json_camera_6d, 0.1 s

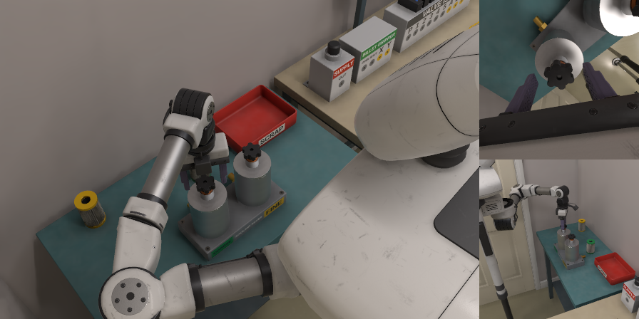R -76 46 1096, 4 63 78, 98 -18 9, 70. Base. Camera 1091, -4 -63 -78
{"arm": {"position": [-0.076, 0.046, 1.096], "rotation": [-0.196, -0.757, 0.623, 0.980, -0.178, 0.091], "gripper": 0.070}, "base": [0.000, 0.000, 0.000]}

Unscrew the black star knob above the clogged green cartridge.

{"arm": {"position": [-0.075, 0.054, 1.106], "rotation": [-0.188, -0.759, 0.623, 0.981, -0.174, 0.085], "gripper": 0.070}, "base": [0.000, 0.000, 0.000]}
